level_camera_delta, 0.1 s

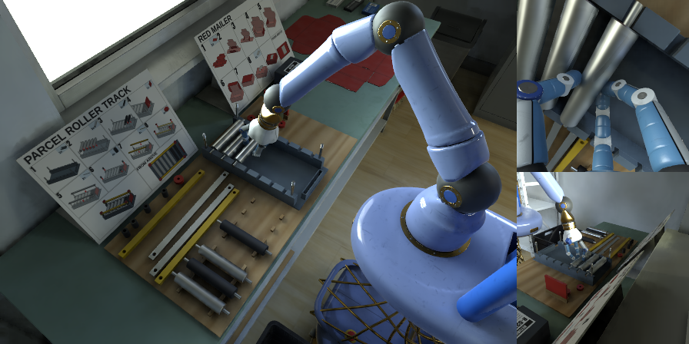R -8 845 744, -23 96 17, 79 29 -54, 15, tips 0 -36 146, 5 3 145, -5 3 145. Base. Camera 900, 0 79 61, 100 0 0

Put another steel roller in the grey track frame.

R500500500500500500497t500491500i505503502m495503502 B500500500
